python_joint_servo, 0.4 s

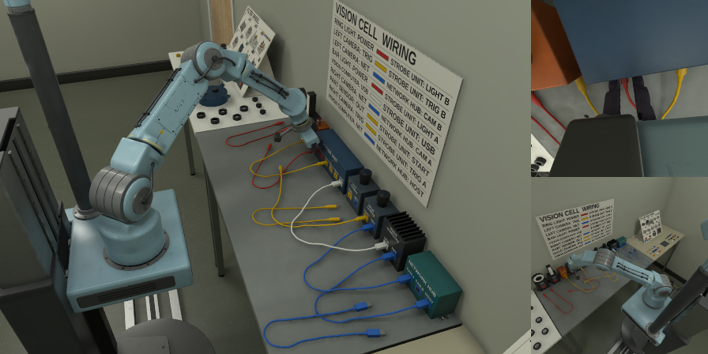R joints -48 58 -33 82 25 32 -2, 661 297 54, 39 0 -92, 0 -100 0, 16. Torso joints 512. Base. Camera 164 -847 863, 22 76 -61, 96 -29 -1
arm.servo_j([-0.834, 1.012, -0.569, 1.429, 0.433, 0.565, -0.028])
arm.gripper.move(0.016)
torso.move(0.512)
base.move(0.000, 0.000, 0.000)

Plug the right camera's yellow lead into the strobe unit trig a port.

arm.servo_j([-0.794, 0.944, -0.482, 1.498, 0.397, 0.526, -0.168])
